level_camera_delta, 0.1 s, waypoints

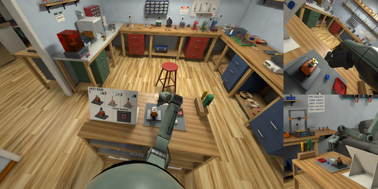R 166 712 599, -2 99 13, -12 -14 98, 0, tips 45 77 123, 27 50 77, 7 49 77, -13 45 71. Base. Camera 865, 0 71 70, 100 0 0

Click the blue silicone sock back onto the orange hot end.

R551536508494497499500t499502499i500500500m500500500r500500499 B500500500
